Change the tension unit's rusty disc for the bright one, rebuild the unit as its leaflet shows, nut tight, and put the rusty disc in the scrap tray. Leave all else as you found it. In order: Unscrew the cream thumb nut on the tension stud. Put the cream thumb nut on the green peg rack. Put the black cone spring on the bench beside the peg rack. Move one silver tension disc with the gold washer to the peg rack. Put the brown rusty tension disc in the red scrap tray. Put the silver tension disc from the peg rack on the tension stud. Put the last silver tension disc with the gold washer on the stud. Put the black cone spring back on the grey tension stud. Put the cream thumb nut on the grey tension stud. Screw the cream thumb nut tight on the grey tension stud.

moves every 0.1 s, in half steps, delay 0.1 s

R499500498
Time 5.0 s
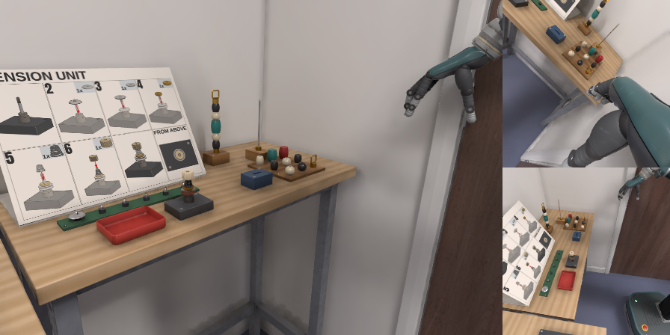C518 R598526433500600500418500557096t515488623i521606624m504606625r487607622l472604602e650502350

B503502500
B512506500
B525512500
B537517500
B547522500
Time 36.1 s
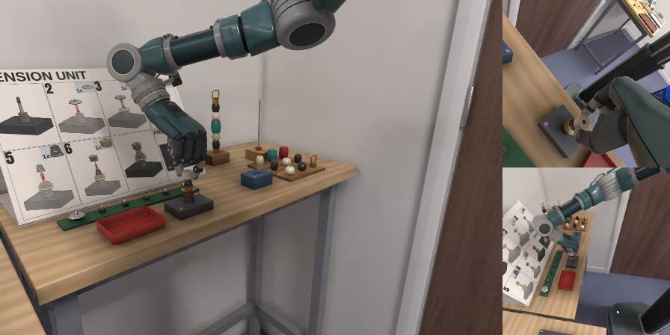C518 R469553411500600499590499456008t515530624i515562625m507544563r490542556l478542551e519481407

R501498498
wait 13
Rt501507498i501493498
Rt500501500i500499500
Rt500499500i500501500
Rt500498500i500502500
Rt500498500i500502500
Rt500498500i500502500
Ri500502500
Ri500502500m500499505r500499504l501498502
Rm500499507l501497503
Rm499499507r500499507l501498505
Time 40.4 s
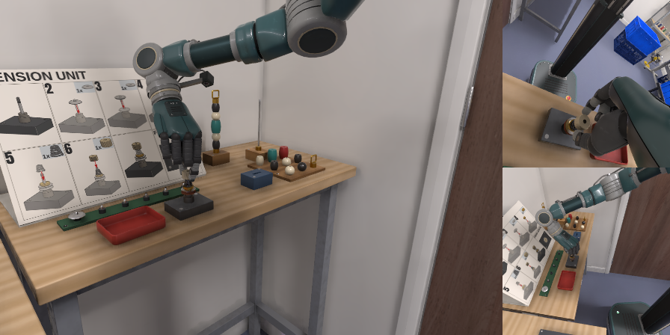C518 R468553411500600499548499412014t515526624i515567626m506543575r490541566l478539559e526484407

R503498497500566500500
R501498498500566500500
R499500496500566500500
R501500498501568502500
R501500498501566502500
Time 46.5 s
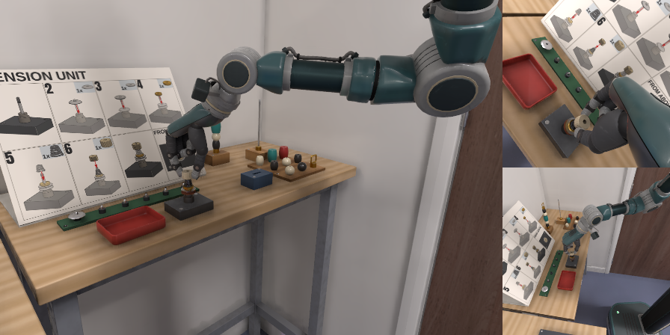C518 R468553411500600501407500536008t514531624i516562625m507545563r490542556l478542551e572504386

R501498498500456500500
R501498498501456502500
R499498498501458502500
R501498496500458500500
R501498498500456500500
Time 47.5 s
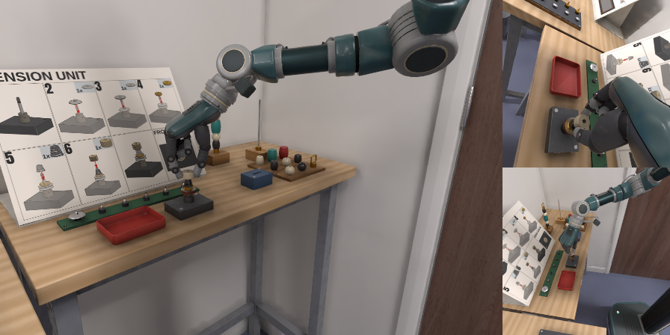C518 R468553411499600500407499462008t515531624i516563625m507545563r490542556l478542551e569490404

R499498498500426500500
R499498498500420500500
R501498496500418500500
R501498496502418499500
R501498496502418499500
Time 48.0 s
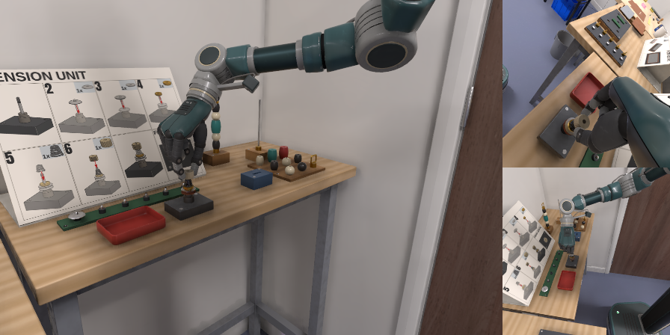C518 R468553411499600499449499414008t515531624i516563625m507545563r490542556l478542551e555489408

R499498496500418500500
R499498498500416500500
R501498496502414499500
R501498496502412499500
R501498498501414498500
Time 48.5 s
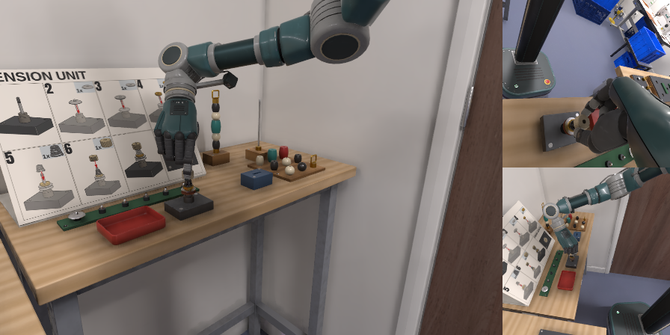C518 R468553411499600499519499402008t515530624i516562625m507545563r490542556l478542551e535486409

R499498498501414498500
R501498496502414499500
R501498498502414499500
R501498498502416499500
R501498496502442499500
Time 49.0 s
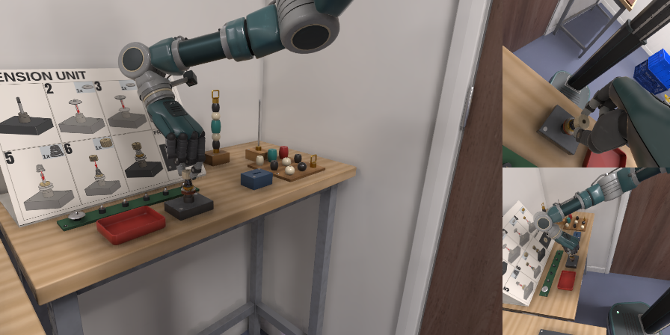C518 R468553411500600499581499441008t515531624i516563625m507545563r490542556l478542551e521482407

hold
R499500498500496500500
hold
hold
hold
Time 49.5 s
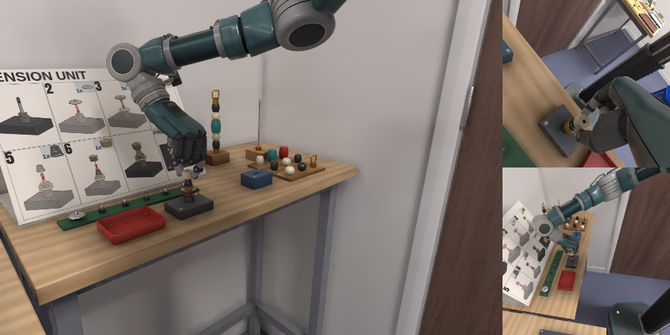C518 R468553411500600499590499457008t515531624i516563625m507545563r490542556l478542551e519481406

hold
R499496498
hold
Re495490505
R501498498e498500499
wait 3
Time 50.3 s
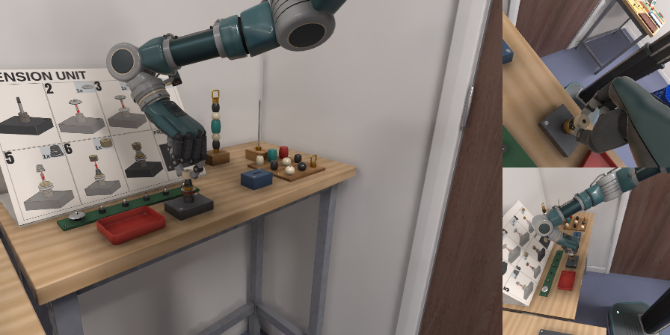C518 R468553411500600499590499456008t515531624i516563625m507545563r490542556l478542551e519481406

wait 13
Rt501508498i501491498
Rt500502499i500497499
Rt500499500i500501500
Rt500499500i500501500
Rt500498500i500502500
Rt500498500i500502500
Rt500498500i500502500
Rt500498500i500501500m500499503r500499502l500499502
Rm500499507r500497503l500499503
Rm500498507r500498506l501498505
Rm500500505r500499504l500499503
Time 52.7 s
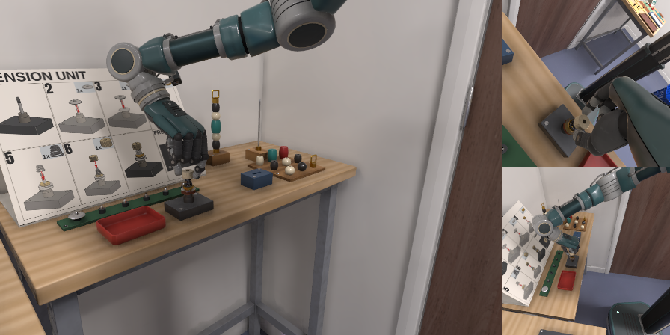C518 R468553411500600499590499456014t515527624i515567625m507543568r490540559l478541553e519481406

Rm500501504r500500503l501498504
Rm500501503r500500502
Rr500500502l501499503
Rm499500502r500500502
Rr500500502
Rr500500502l500500501
hold
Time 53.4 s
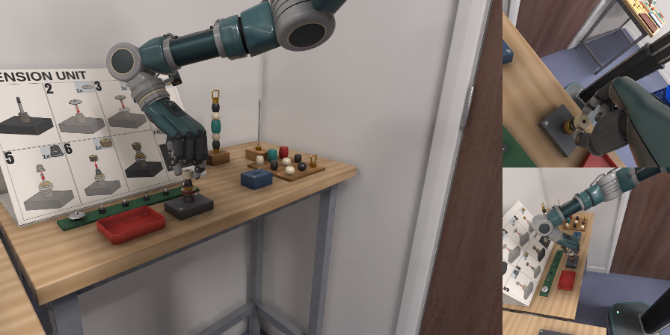C518 R468553411500600499590499456014t515527624i516567625m506544574r490540565l479539559e519481406

hold
R501500498500506500500
R501500498500528500500
R501498498500552500500
R501498498500566500500
R501498498500568500500
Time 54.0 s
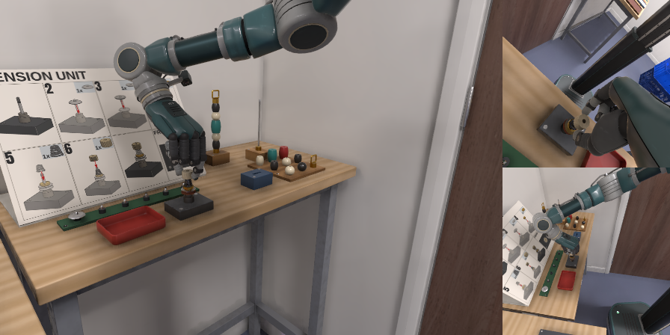C518 R468553411500600499577499437014t515527624i516567625m506544574r490540566l479539560e520482406

R503500495500566500500
R501498496500566500500
R501498498501566502500
R501498498501566502500
R503500497500566500500
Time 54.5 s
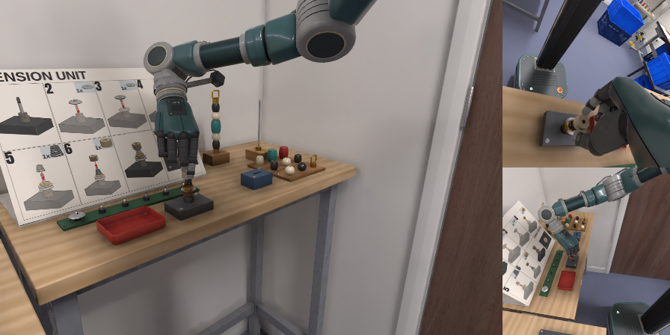C518 R468553411500600499530500405014t515527624i516567625m506544574r490540566l479539560e529485407

R501500496500568500500
R499498496500568500500
R501498498501566502500
R501498498501566502500
R501500498500566500500
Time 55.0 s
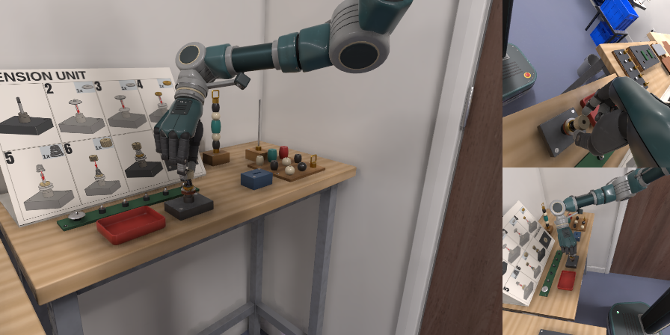C518 R468553411500600500478499402014t515527624i516567625m506544574r490540566l479539560e544490407

R501498498500566500500
R501500496500566500500
R501500498501568502500
R501500498501568502500
R501498496501566502500
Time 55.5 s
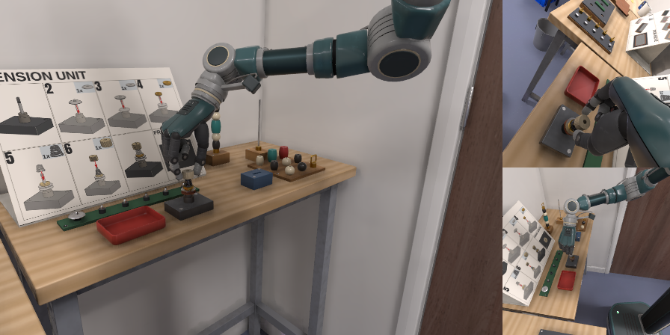C518 R468553411499600500424499435014t515527624i516567625m506544574r490540566l479539560e560492404

R501498496500566500500
R499498496500566500500
R499498496500560500500
R498500494500552500500
R499500496500550500500
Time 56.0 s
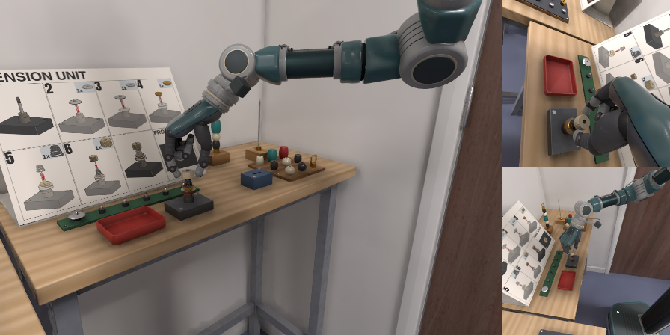C518 R468553411499600500402499480014t515527624i516567625m506544574r490540566l479539560e571495399

R501500496500550500500
R501498498502548499500
R501500496502546499500
R499498498502546499500
R501500498500546500500
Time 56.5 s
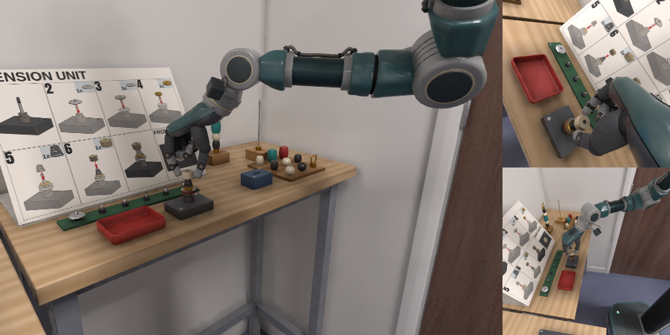C518 R468553411499600500403499525014t515527624i516567625m506544574r490540566l479539560e573501390

R499498498500534500500
R501500496
R499498498502504499500
hold
hold
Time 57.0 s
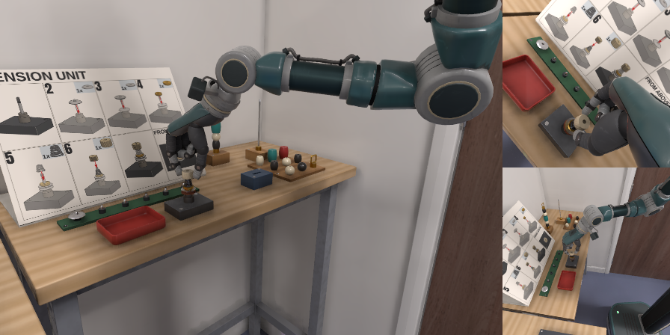C518 R468553411500600501410499544014t515527624i516567625m506544574r490540566l479539560e571507382

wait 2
Rt500504500i499497500
Rt501505500i500495500
Rt500505500i500495500
Rt500505500i500494500
Rt500503499i500496499
Rt501508497i501492497m500500498r500501498l500501498
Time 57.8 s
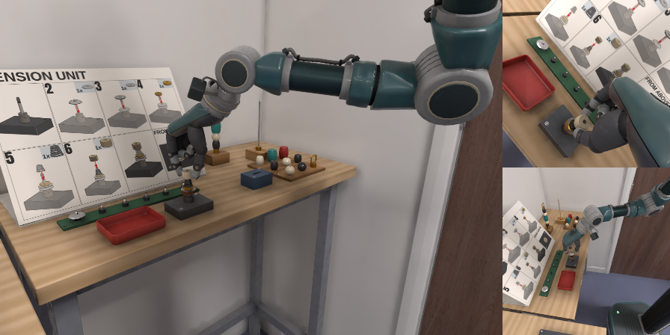C518 R468553411500600501410499544009t515530625i515564626m506544574r490540566l479539560e571507382

Rt501511496i502488496m500500497r500500497l501500497
Rl501500497
Rt501511497m500500497r500500497l501500497
Rm500500497r500500497
Rt501511497m500500497l500500498
Rm500500497r500500497l500500498
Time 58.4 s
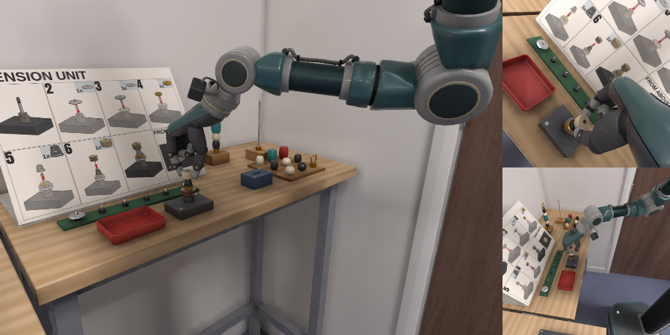C518 R468553411500600501410499544008t515531624i515563625m506544570r490540562l480539555e571507382

hold
Rm500500497r500501497l500501498
hold
Rm500500497r500501498l500501498
hold
Rm500501498r500501499l500501499
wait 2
Rm500500499r499501499
hold
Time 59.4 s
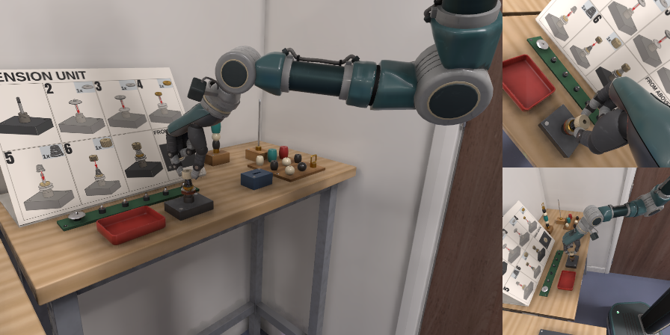C518 R468553411500600501410499544008t515531624i515563625m506545563r490542556l479541551e571507382

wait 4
R501498498500496500500
R501498498500482500500
R499498498500466500500
R499498498500458500500
R501498498500456500500
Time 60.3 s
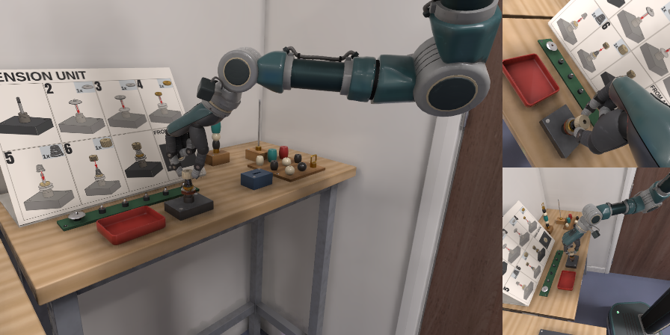C518 R468553411500600501404499529008t515531624i515563625m506545562r490542556l478541551e572504386

R501498498500456500500
R501498498500456500500
R501498498500456500500
R499498498500458500500
R501498498498458501500
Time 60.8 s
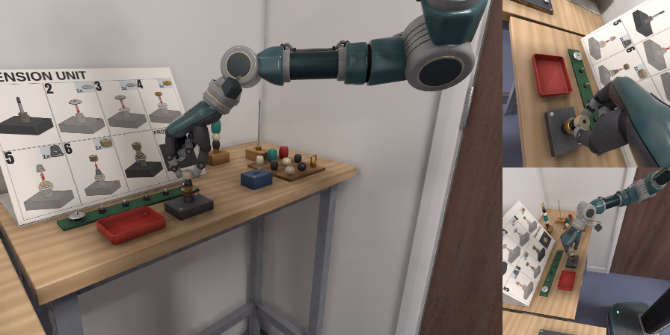C518 R468553411500600501400500492008t515531624i515563625m506545562r490542556l478541551e572496397

R501498496498456501500
R501500498500450500500
R501500496500438500500
R499498496500428500500
R499498496500424500500
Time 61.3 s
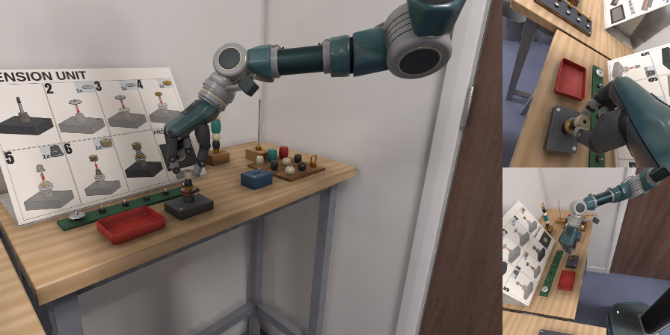C518 R468553411499600500414499449008t515531624i515563626m506545562r490542556l478541551e567491404

R499498498500422500500
R499498498500422500500
R499498498500422500500
R499498496500422500500
R499498496502422499500
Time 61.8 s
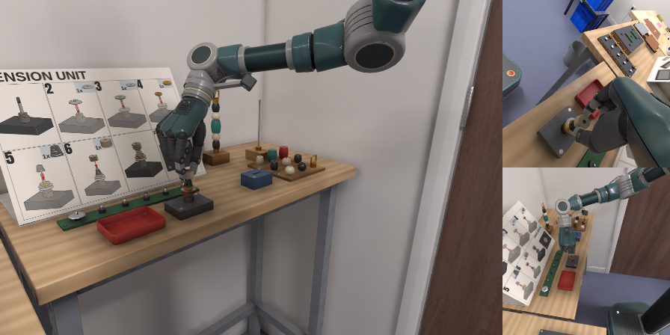C518 R468553411499600499464499407008t516531624i515563625m506545562r490542556l478541551e550489408

R499498498502422499500
R501498498502422499500
R501500498502422499500
R499500496502422499500
R499500496501422498500
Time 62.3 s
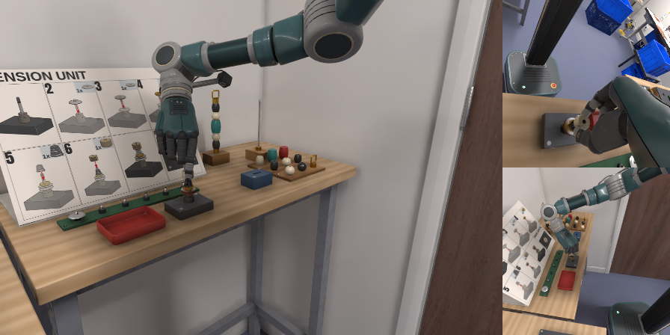C518 R468553411499600499530499405008t516531624i515563625m506545562r490542556l478541551e533486408

R499498498502422499500t499511497r500501500
R499498498502436499500
R501498498502464499500
hold
R499500496502498499500
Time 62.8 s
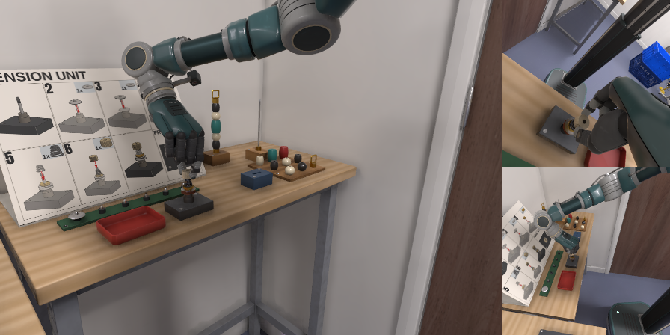C518 R468553411500600499572499430008t515531624i515563626m506545562r490543556l478541551e522483406

R499500496
hold
hold
R501498496
R501496498
Re497492505
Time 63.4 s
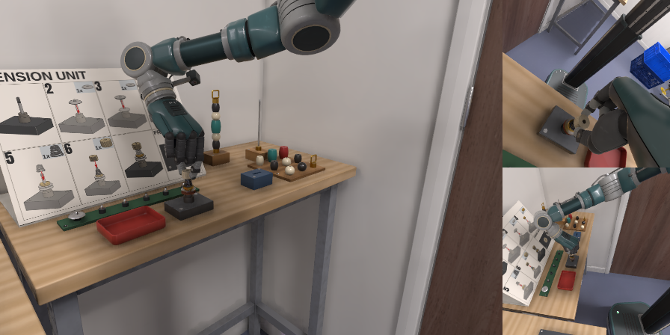C518 R468553411500600499572499431008t515531624i515563626m506545562r490543556l478541551e522483406

R499494498
hold
R501498498
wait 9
R499498496
hold
hold
hold
hold
hold
hold
Rt501506498i501493498
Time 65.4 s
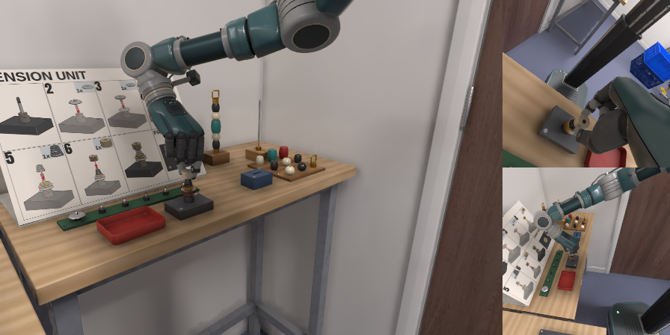C518 R468553411500600499572499430009t515531624i515564626m506545562r490543556l478541551e522482407

Rt500501500i500499500
Rt500499500i500501500
Rt500498500i500501500
Rt500498500i500502500
R501500498t500497500i500502500
Rt500498500i500502500
Rm500499502r500499502l500499502
Rm500499506l500499503
Rr500498506
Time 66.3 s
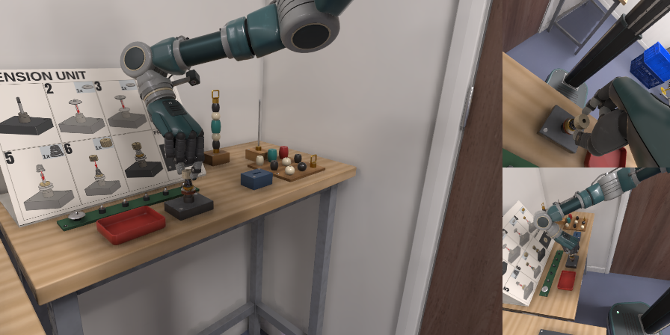C518 R468553411500600499572499431014t515527624i515567626m506544563r490542557l478541552e522482407

Rm500500505r500499504l501499505
hold
Rm500500502r500500502l500499504
Rt500499500m500500502r500500502
Rm500500502r500500502l500500502
Rm500500502r500500502
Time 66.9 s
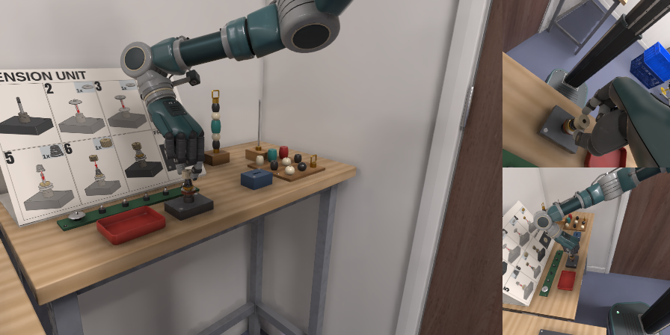C518 R468553411500600499572499431014t515527624i515568626m506543570r490541563l478539559e522482407

Rm500500502r500500502
Rm500500502
Rm500500502r500499501
Rm500500502
hold
R501500498
R501502498
hold
R501502496
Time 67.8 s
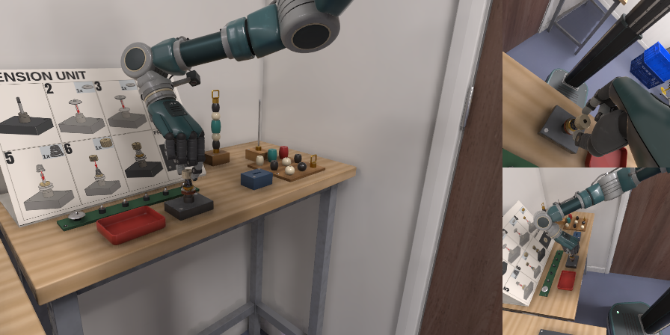C518 R468553411500600499572499430014t515526624i515568626m506543574r490540566l479539560e522482407

hold
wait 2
Rt500504500i500493499
hold
hold
Rt500504500i500499500
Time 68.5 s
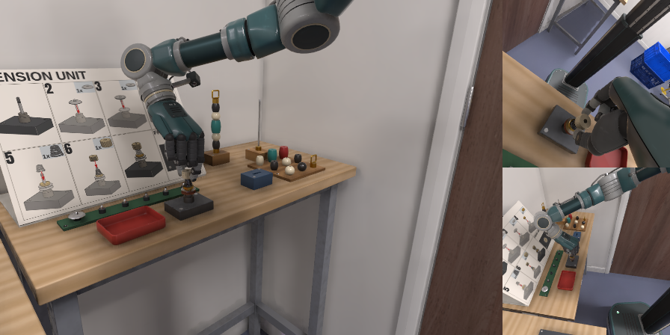C518 R468554411500600499572499431010t515529624i515564626m506543574r490540566l479539560e521482407

Rt500502499i500496499
Rt500506499i501492498m500500498r500501498l500500499
Rt501509497i502488496m500500497r500500497l501500497
Rt501510497i502488496m500500497
Rt501510497i502487496m500500497r500500497
Rm500500497r500500497l500500498
Rm500500497l500500498
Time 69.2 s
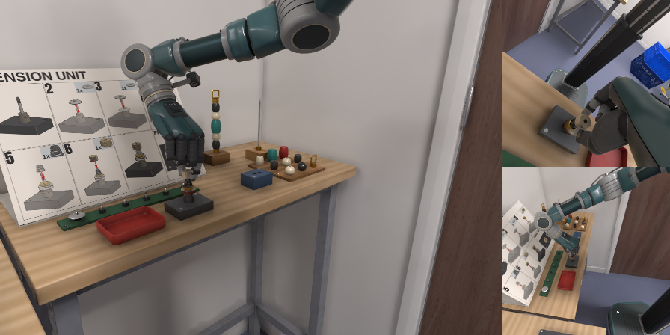C518 R468554411500600499572499430008t515531624i515563625m507543570r490540562l479539557e521482406

Rm500500497r500500497l500500498
Rm500500497l500501498
hold
Rm500500497r500501498l500501498
hold
hold
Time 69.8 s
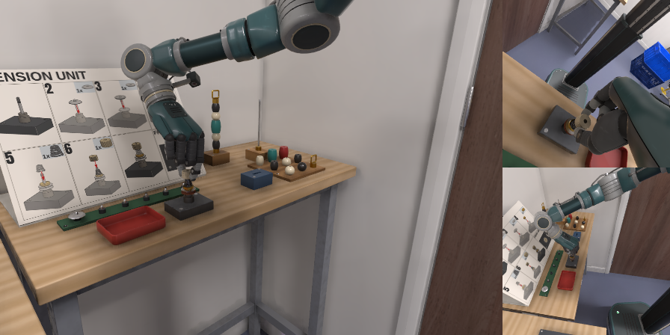C518 R468554411500600499572499430008t515531624i515563625m507544565r490541558l479541553e521482407

Rm500501498r500501498l500501498
hold
hold
Rr499502499
hold
R501498498
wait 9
Rt500506499i501493499
Rt500501500i500499500
Rt500499500i500501500
Rt500498500i500501500
Rt500498500i500502500
Rt500497500i500502500
Rt500498500i500502500
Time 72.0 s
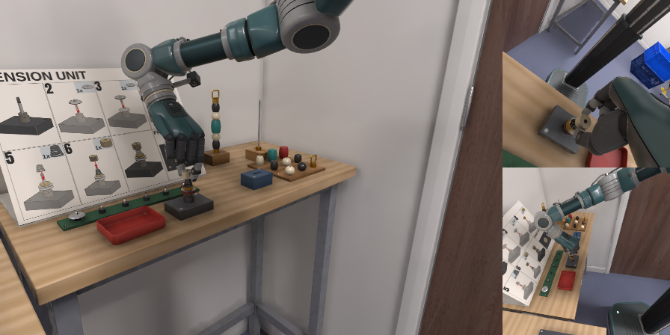C518 R468554411500600499572499430012t515528624i515566626m507545563r490543556l478542551e522482407

Ri500502500m500499503r500498502l500499502
Rt500499500m500499507r500499504l500499503
Rm500499509r500498507l501497504
Rt500499500l501499505
Rm499500505r500500504
Ri500501499r500500502l500500503
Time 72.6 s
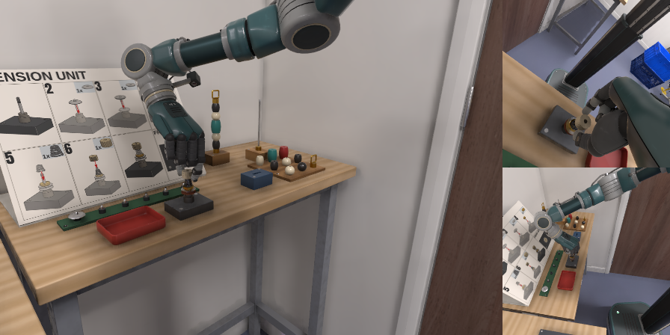C518 R468554411500600499572499430014t515526624i515568626m507543570r490541561l478539554e522482407

Rr500500502
Rr500500502l500500502
Rr500500502
hold
Rr500499501
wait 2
R501500496500512500500
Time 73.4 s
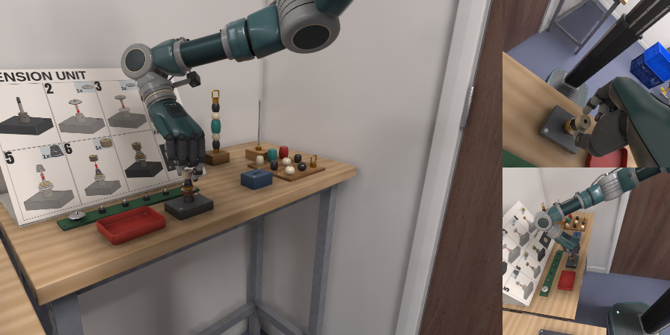C518 R468554411500600499572499431015t515526624i515569625m506543574r490540566l478540559e522482407

R501500496500536500500
R501498498500558500500
R501498498500566500500
R501498498500566500500
R501500496500566500500
